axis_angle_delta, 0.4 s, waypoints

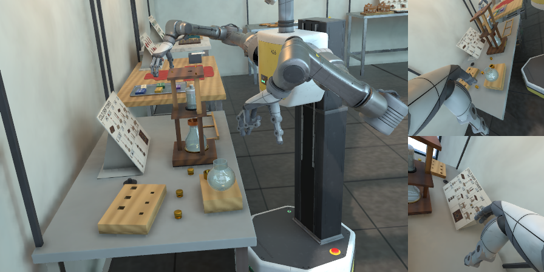R 440 -520 316, 0 0 -100, 92 39 0, 89, tips 10 -1 133, 26 104 135, 7 104 135, -11 44 71. L 442 517 316, 0 0 -100, -45 89 0, 104, tips 9 10 133, 26 -108 136, 7 -112 135, -11 -44 71. Base. Camera 941 1472 727, -30 -89 -35, -93 35 -7

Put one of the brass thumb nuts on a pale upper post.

right position: 0.1 0.0 0.0; rotation: -1.00 -0.03 -0.09 0.1; gripper: 8.9; thumb: 0.0 0.0 0.0; index: 0.0 0.0 0.0; middle: 0.0 0.0 0.0; ring: 0.0 0.0 0.0
left rotation: -0.58 0.80 -0.11 0.1; thumb: 0.0 0.0 0.0; index: 0.0 -0.4 -0.1; middle: 0.0 0.0 0.0; ring: 0.0 0.0 -0.1
base: 0.5 -7.8 5.3
